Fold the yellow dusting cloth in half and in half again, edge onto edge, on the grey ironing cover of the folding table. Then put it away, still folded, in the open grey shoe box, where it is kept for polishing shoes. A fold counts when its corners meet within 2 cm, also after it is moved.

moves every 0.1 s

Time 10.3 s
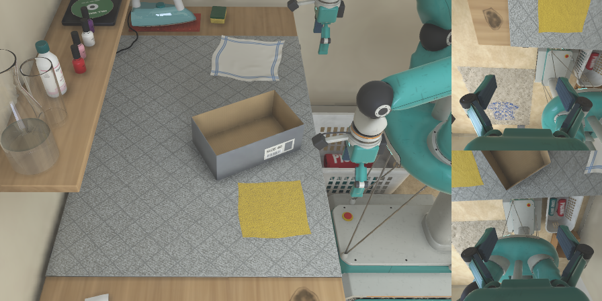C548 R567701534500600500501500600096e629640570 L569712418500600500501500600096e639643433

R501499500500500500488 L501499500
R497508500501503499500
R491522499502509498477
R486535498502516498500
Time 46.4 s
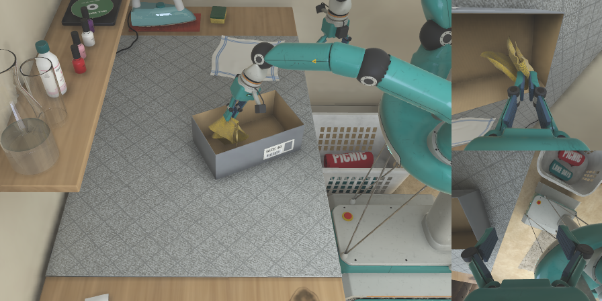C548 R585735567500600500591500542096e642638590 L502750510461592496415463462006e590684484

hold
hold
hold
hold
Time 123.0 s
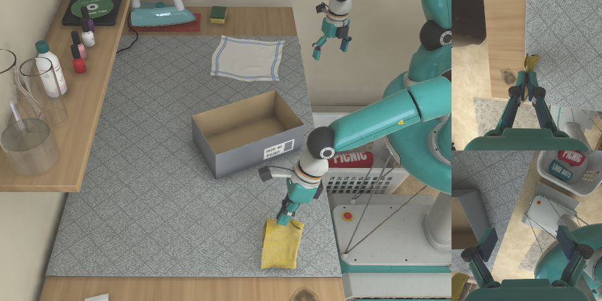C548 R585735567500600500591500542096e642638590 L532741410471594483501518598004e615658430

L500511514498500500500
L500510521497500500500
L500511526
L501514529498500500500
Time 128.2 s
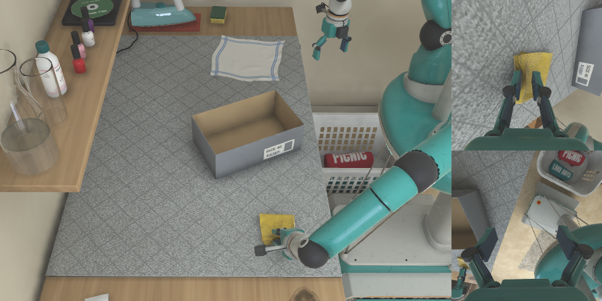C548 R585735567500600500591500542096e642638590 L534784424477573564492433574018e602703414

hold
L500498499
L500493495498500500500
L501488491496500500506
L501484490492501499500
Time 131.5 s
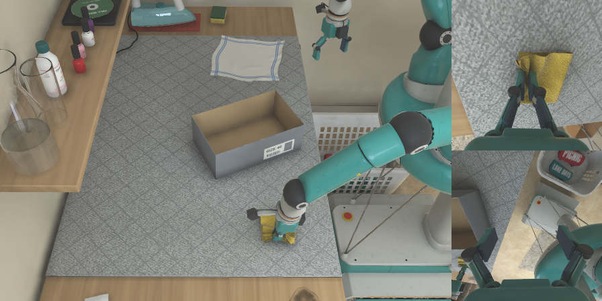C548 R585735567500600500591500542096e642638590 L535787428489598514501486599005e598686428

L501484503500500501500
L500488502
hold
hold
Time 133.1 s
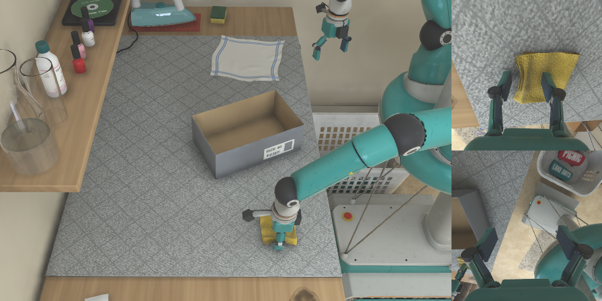C548 R585735567500600500591500542096e642638590 L534788427497599510501490600051e595689430

L501507500
L501504500
hold
hold
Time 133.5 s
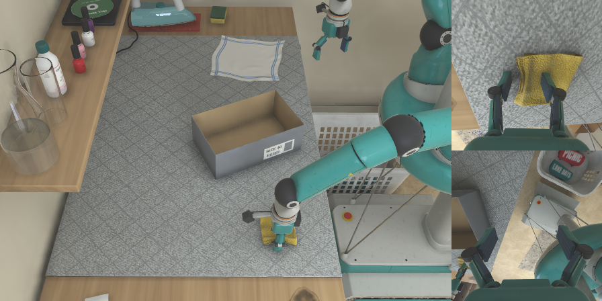C548 R585735567500600500591500542096e642638590 L534789426497600509501491600052e595690430

hold
L501495501501502499500
L501488502501504499500
L500481501500509500500
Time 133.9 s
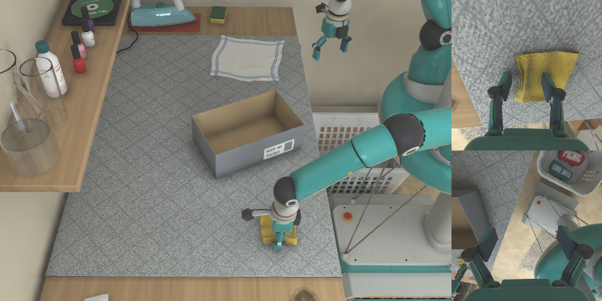C548 R585735567500600500591500542096e642638590 L534786427498600510505490599051e595689430

L500479501499514500500
L499482502498518500500
L498486503498519500500
L497490503498519500500
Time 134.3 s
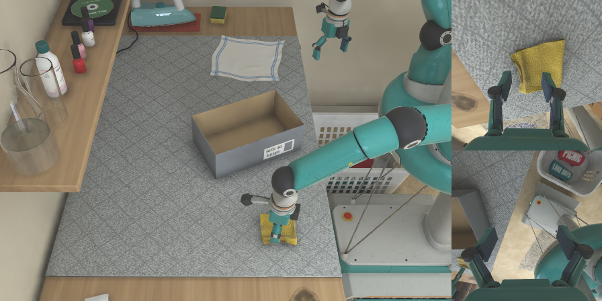C548 R585735567500600500591500542096e642638590 L534780427500600508527493596051e596686432

L497493503499520499500
L497496504499520499500
L496497504499520499497
L496498504499519500500
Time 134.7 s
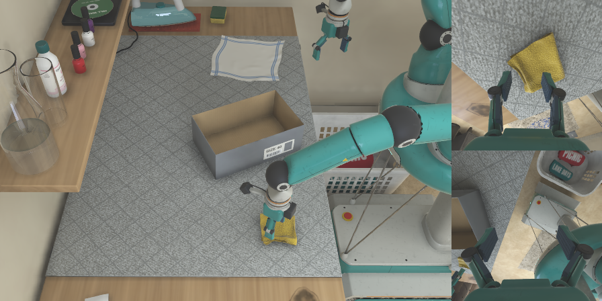C548 R585735567500600500591500542096e642638590 L532778429503600505557494582050e594687434

L496498503500519500495
L496498503500519500500
L495499504499520499500
L495499504500520499500
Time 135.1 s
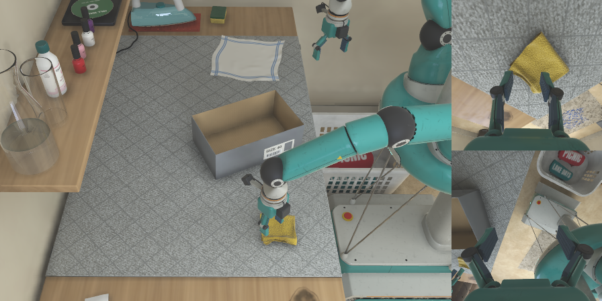C548 R585735567500600500591500542096e642638590 L530778431506600503578494563046e592690436

L496499503500519499500
L496500503500519499500
L496501503500520499500
L496502503500520499500
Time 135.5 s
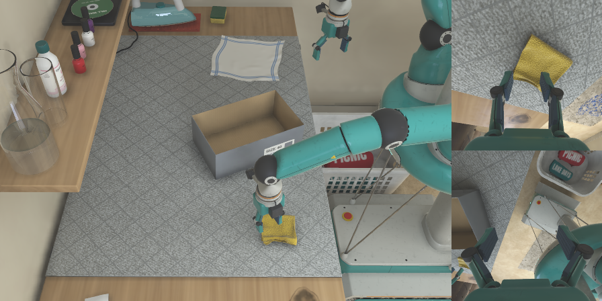C548 R585735567500600500591500542096e642638590 L528779432508600502592492538046e590693439

L496503502500519499500
L497505502500519498500
L497507502499519498500
L498510501499517498500
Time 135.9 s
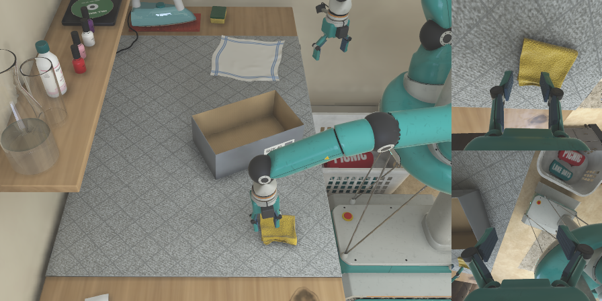C548 R585735567500600500591500542096e642638590 L526781433511599498599490511046e588699441

L499512500500514499500
L500513500500508500500
L500511500
L500509500500500500500
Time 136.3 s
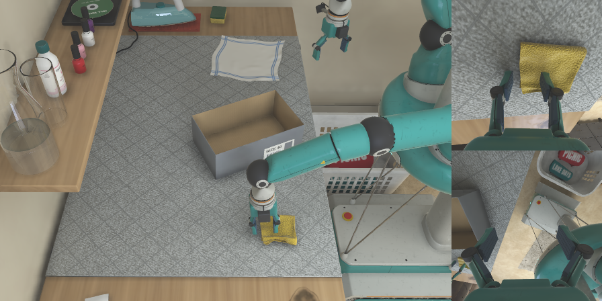C548 R585735567500600500591500542096e642638590 L526787433511599497599489501046e587704443

L500508499
L501505500
hold
hold
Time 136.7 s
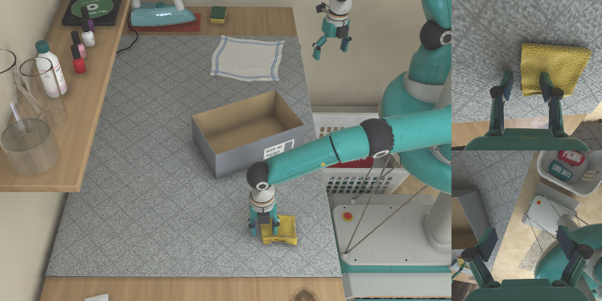C548 R585735567500600500591500542096e642638590 L526788433511599498599489501047e586705443

L503501500500500498490
L505501500500500496481
L507501500500500495500
L509502500500500494480
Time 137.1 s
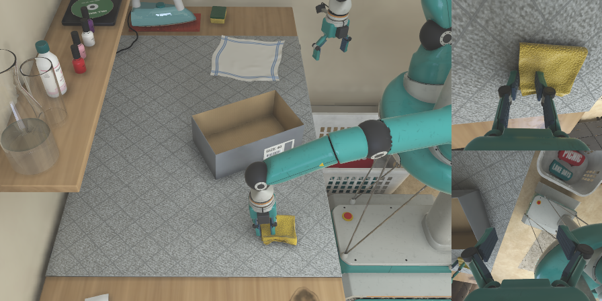C548 R585735567500600500591500542096e642638590 L527788433514599498599486500026e586707443

L509502500
L509503500500500497490
L510503500500500498490
L510504500500500499493
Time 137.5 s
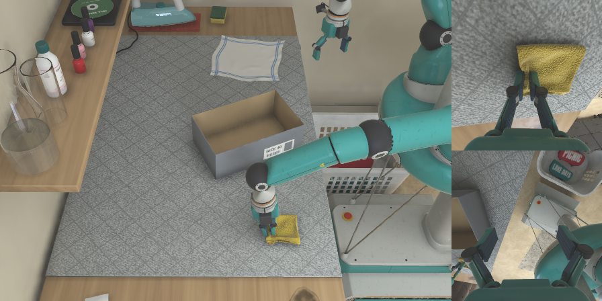C548 R585735567500600500591500542096e642638590 L529788433517599498599483500008e586706443

L507503500500500499495
hold
L503498501500500500500
L504493501501499501500
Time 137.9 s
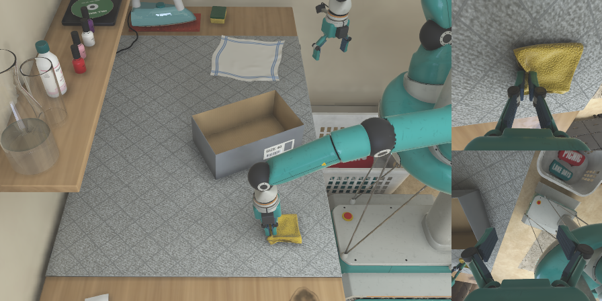C548 R585735567500600500591500542096e642638590 L530788433516599498599484500006e587703442

L504488500502499503500
L504484499502500504500
L503488500501500503500
hold
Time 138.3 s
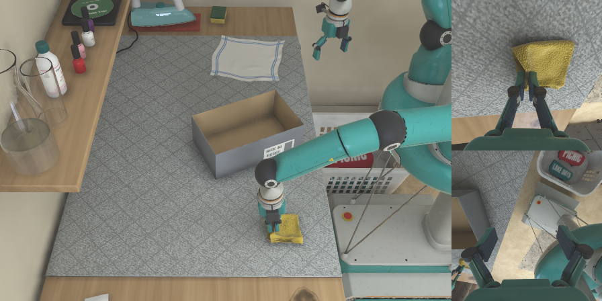C548 R585735567500600500591500542096e642638590 L532783433512599500599488501006e589695439

hold
hold
L499503500500499501500
L498507500500498502516
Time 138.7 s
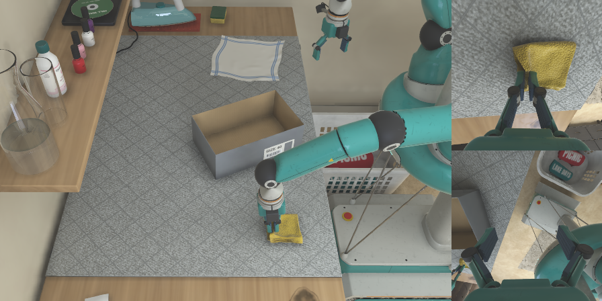C548 R585735567500600500591500542096e642638590 L531785433511599500599489501006e589696439

L498505500500497502500
L498500500500498502537
L498497499500498502500
L499497500500498501522
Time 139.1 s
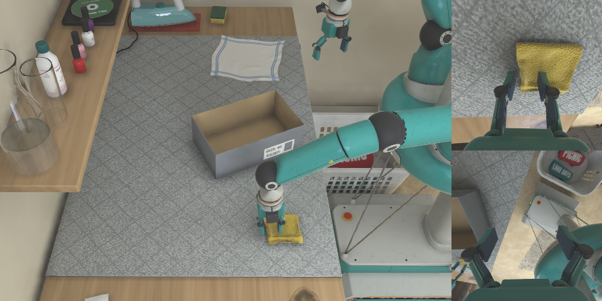C548 R585735567500600500591500542096e642638590 L530785432509600501599491505044e589696439

L500498500500497501500
L500499500
L501503500
L501507500500499500500
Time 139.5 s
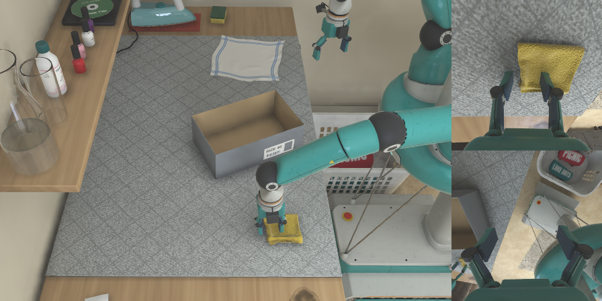C548 R585735567500600500591500542096e642638590 L530787433508600501599492507046e589696439

L500509500
L500507500
L501504500
hold
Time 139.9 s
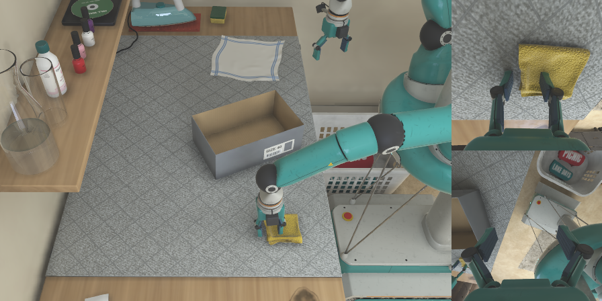C548 R585735567500600500591500542096e642638590 L530789433508600501599492508046e589698439

hold
L502503500500500499492
L503503500500500499487
L505502500
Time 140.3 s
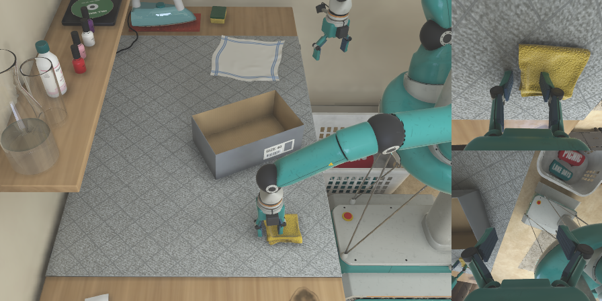C548 R585735567500600500591500542096e642638590 L530788433507600501599493508045e589697438

L506502500500500498482
hold
L506503501501500497493
L506503501501501496500
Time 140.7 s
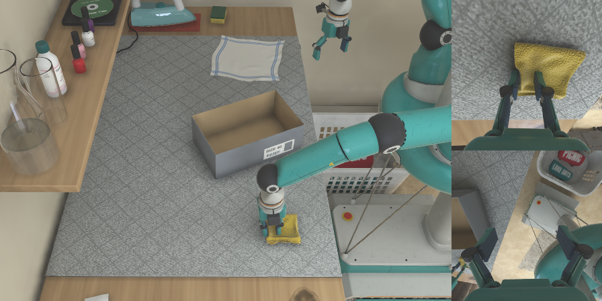C548 R585735567500600500591500542096e642638590 L531788433508600501599491508025e589697438

L506503501500501496491
L506503501500500497500
L507503501501500497492
L506503500501500496500
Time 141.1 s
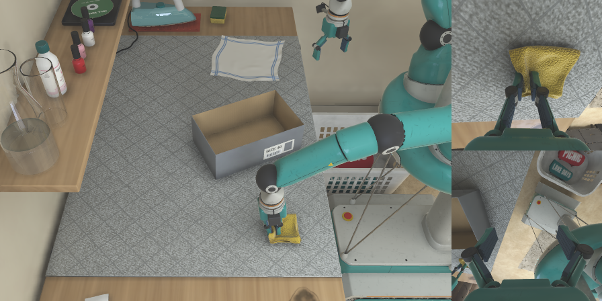C548 R585735567500600500591500542096e642638590 L532788433512599501599488507012e589698439

L505502500500500495494
L505503501500500494494
L505502501501500495500
L504502500501500496500
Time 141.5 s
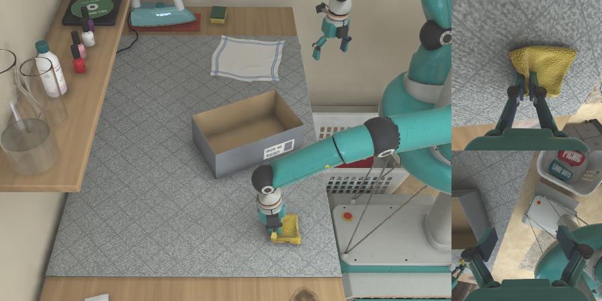C548 R585735567500600500591500542096e642638590 L533788433518598502598482508007e588701440

L503502500
L503498500500500500500
L504492500500500503500
L505485500499500505500
